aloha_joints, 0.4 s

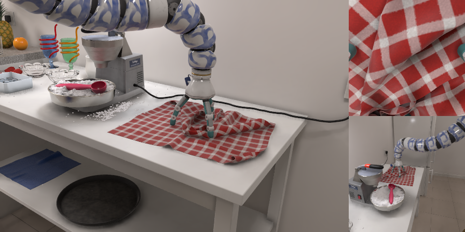R joints 53 9 -22 14 -37 -31 32, 699 -439 15, 0 0 -100, 44 -90 0, 142, tips 0 -81 147, 70 41 147, -70 40 147. Torso joints 827. Camera -137 -893 406, 78 51 -36, 56 -83 3
[0.923, 0.165, -0.380, 0.253, -0.653, -0.542, 0.562, 1.00, 0.000, -0.081, 0.147, 0.070, 0.041, 0.147, -0.070, 0.040, 0.147, 0.827]

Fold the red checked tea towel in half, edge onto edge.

[0.930, 0.168, -0.379, 0.247, -0.646, -0.543, 0.572, 1.00, 0.000, -0.081, 0.146, 0.066, 0.039, 0.148, -0.070, 0.040, 0.147, 0.827]
